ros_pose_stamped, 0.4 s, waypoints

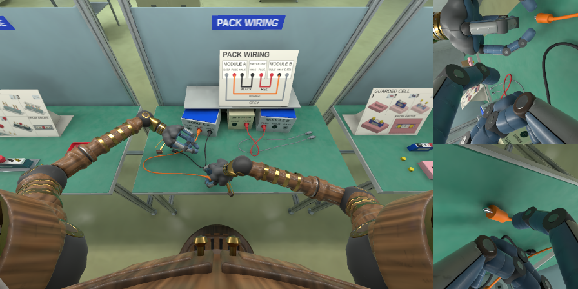R 455 40 52, 21 50 -84, 32 78 54, 0, tips 0 35 114, 25 0 179, 0 -8 139, -25 0 179. L 559 112 164, -31 -83 -46, -48 55 -69, 0, tips 0 -35 115, 25 0 179, 0 8 139, -25 0 179. Base. Head 0 56. Camera 108 1 877, 56 0 -83, 0 -100 0
right_pose: {position: {x: 0.4554, y: 0.0395, z: 0.0520}, orientation: {x: 0.184, y: 0.942, z: 0.276, w: 0.055}}
right_gripper: {position: 0.0000}
right_thumb: {thumb_x: 0.0000, thumb_y: 0.0347, thumb_z: 0.1144}
right_index: {index_x: 0.0251, index_y: -0.0002, index_z: 0.1789}
right_middle: {middle_x: -0.0001, middle_y: -0.0083, middle_z: 0.1387}
right_ring: {ring_x: -0.0251, ring_y: 0.0001, ring_z: 0.1788}
left_pose: {position: {x: 0.5585, y: 0.1120, z: 0.1645}, orientation: {x: 0.144, y: -0.842, z: 0.451, w: 0.259}}
left_gripper: {position: 0.0000}
left_thumb: {thumb_x: 0.0000, thumb_y: -0.0350, thumb_z: 0.1147}
left_index: {index_x: 0.0250, index_y: 0.0003, index_z: 0.1793}
left_middle: {middle_x: -0.0002, middle_y: 0.0075, middle_z: 0.1393}
left_ring: {ring_x: -0.0248, ring_y: 0.0004, ring_z: 0.1793}
base: {forward: 0.0000, left: 0.0000, turn_left: 0.000}
head: {pan: 0.001, tilt: 0.978}

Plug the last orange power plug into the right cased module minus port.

right_pose: {position: {x: 0.4548, y: 0.0401, z: 0.0177}, orientation: {x: 0.200, y: 0.939, z: 0.275, w: 0.060}}
right_thumb: {thumb_x: 0.0000, thumb_y: 0.0340, thumb_z: 0.1206}
right_index: {index_x: 0.0250, index_y: -0.0006, index_z: 0.1790}
right_middle: {middle_x: 0.0000, middle_y: -0.0156, middle_z: 0.1272}
right_ring: {ring_x: -0.0254, ring_y: -0.0007, ring_z: 0.1786}
left_pose: {position: {x: 0.5582, y: 0.1123, z: 0.1647}, orientation: {x: 0.144, y: -0.842, z: 0.451, w: 0.259}}
left_thumb: {thumb_x: 0.0000, thumb_y: -0.0347, thumb_z: 0.1215}
left_index: {index_x: 0.0242, index_y: 0.0002, index_z: 0.1792}
left_middle: {middle_x: 0.0000, middle_y: 0.0154, middle_z: 0.1273}
left_ring: {ring_x: -0.0255, ring_y: 0.0004, ring_z: 0.1796}
base: {forward: 0.0000, left: -0.0001, turn_left: 0.000}
